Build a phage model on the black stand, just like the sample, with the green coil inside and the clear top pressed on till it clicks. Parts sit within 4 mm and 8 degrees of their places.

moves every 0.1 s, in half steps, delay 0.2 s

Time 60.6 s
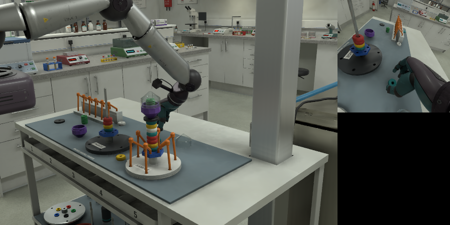C517 R483609554470594483452501588027t515518624i515576625m506544574r490540566l478539560e460498508

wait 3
R498498499
R498500499
R498512499t500505500i500496500m500500499r500501499l501500499
R498526500t500502500i500498500m500500501r500501500l501500500
R496534501t500504500i500496500m500500499l500500499
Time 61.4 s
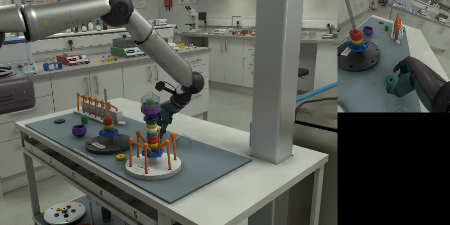C517 R485611554470594483452501588027t515518624i515576625m506544574r490540566l478539560e461502508

R497534503t500499500i500499500m500500501r500500501l500500501
R499522502i500500501
Ri500501500
hold
hold
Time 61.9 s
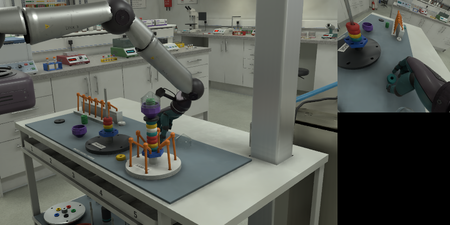C517 R485616554470594483452501588024t515520624i515574626m506543574r490540566l479539560e461507508

Rl500500499
Rt499500500i499500500
Rt499505500i499496500
hold
R500500498i500495500
Rt500505500i500494500
Ri500494500
Rt500504500i500493500
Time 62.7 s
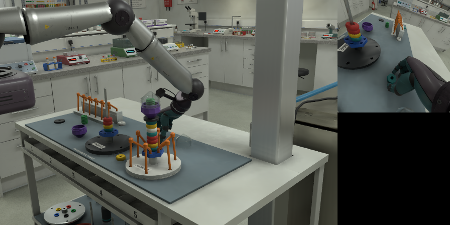C517 R485616554470594483452501588019t515523624i515572626m506543574r490540566l478539559e461508508

Rt500504500i500492499
R501500496500500500500t500502500i500494499
Rt500505499i501491498m500500498r500500498l500500498
Rm500500497r500500497l501500497
R499492496t500507498i501491498m500500497r500500497
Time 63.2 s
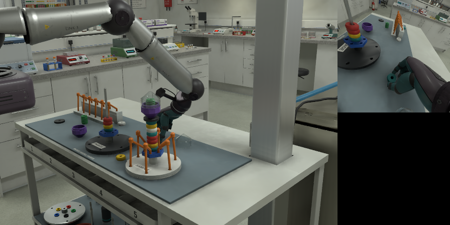C517 R485616555470594484452500588014t515527625i515569626m506543574r490540566l478539559e461508508

R497476497m500500497r500500497l501501497
R485450495t501506499i501492499m500500497r500500497
R465418492t501506499i501494499m500500497
R444394489r500501498
R429380486r500501499e465360492
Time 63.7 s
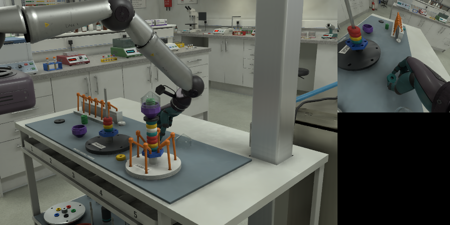C517 R484612554470594483452500588014t515526625i515568626m506544569r490540561l479540555e461505508

R421376486e454358488
R414376483e445362486
R411374482e438368480
R411374482t501507498e432374475
R411374482t501508498i501493498e426382472
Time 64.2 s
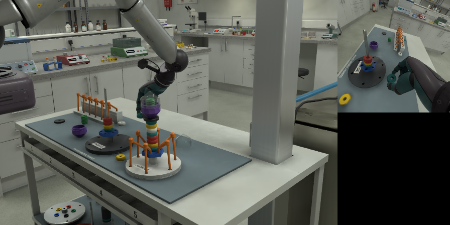C517 R470589552471594484452501588014t515526625i515568626m506544568r490541560l479540555e455478505

R414376483m500501499l500500499
R412380484r499501499
R408382483
R416416485
R438472488
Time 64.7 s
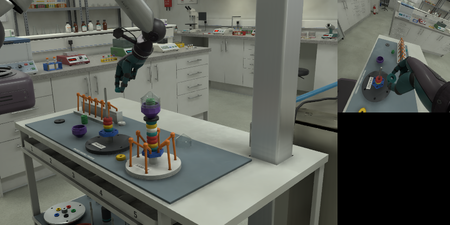C517 R453565549471594484452500588014t515527624i515568626m506544567r490542560l479540554e440454499

R463516492
R485526495t501506499i500494499
R495516497l500500501
Rm500499501r500500501
R497500497
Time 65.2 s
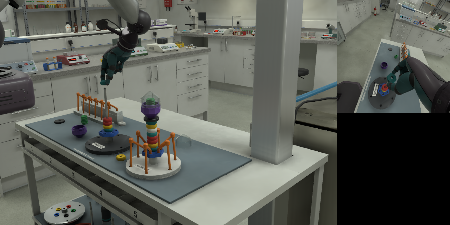C517 R443561547470594483452501588015t515527624i515568626m506544567r490542560l479540554e432446496

hold
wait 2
R497508497
R497520497
R497536497
R497550497
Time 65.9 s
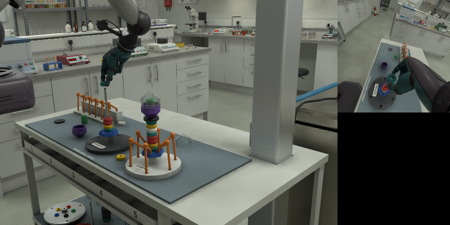C517 R443561547470594483452500588014t515527624i515568626m506543568r490542560l478540555e432446496

R500574498e538544524
R498594499e548558530
R497610497500502500500e555570532
R497612495e556574528
R497594495
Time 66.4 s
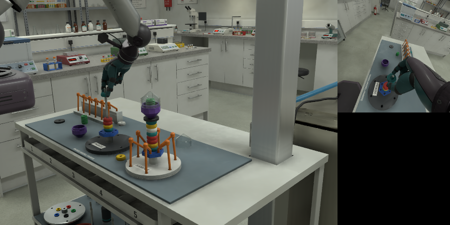C517 R443572547470594483452500588014t515527624i515568626m506543568r490542560l478540555e438452499

R497568497
R497540497
hold
hold
hold
